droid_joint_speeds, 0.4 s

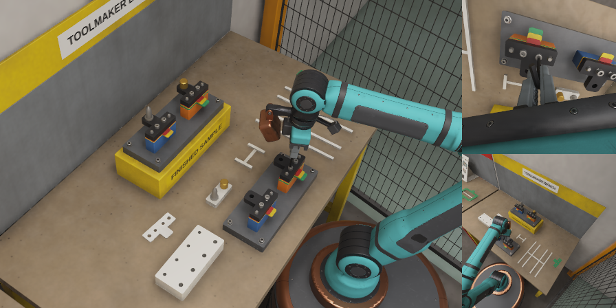R joints -9 -32 119 -1 92 -10, 330 39 166, 2 -1 -100, -32 95 -1, 6. Camera 147 1043 1292, 22 -62 -76, -91 -41 7

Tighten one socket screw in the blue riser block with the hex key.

[0.03, 0.03, -0.01, 0.02, 0.06, 0.40, 1.00]
